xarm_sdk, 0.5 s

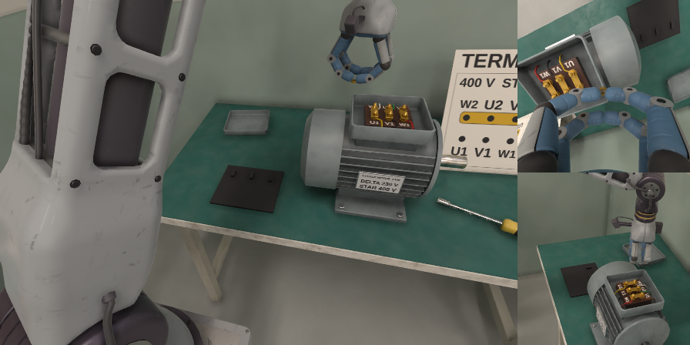R 855 -255 276, -1 0 -100, 34 94 0, 5, tips 19 -11 130, 18 10 130, -18 6 130, -18 -6 130. Base. Camera 275 -215 535, 70 23 -68, 25 -96 -7
arm.set_servo_cartesian([855.4, -255.3, 275.7, 180.0, -0.4, 160.1])
arm.set_gripper_position(32)
arm.move_thumb(18.8, -10.8, 130.0)
arm.move_index(18.4, 9.9, 129.9)
arm.move_middle(-18.4, 6.2, 129.5)
arm.move_ring(-18.4, -6.3, 129.6)
base.move(0.0, 0.0, 0.0)

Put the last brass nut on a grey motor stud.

arm.set_servo_cartesian([852.6, -289.5, 259.5, 180.1, -0.3, 160.1])
arm.set_gripper_position(0)
arm.move_thumb(18.8, -8.6, 128.5)
arm.move_index(18.4, 5.4, 127.3)
arm.move_middle(-18.4, 2.9, 127.6)
arm.move_ring(-18.4, -3.0, 127.6)
base.move(0.1, 0.0, 0.0)
